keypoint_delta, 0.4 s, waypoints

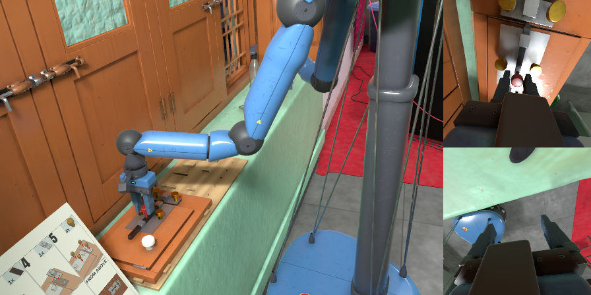R 234 658 1740, 0 100 0, 47 0 88, 94. L -296 704 975, 0 100 0, 92 0 -39, 29. Base. Camera 791, -4 47 88, 100 9 0

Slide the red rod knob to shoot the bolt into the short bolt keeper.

R500500500 L501500503473501512527501489 B500500500
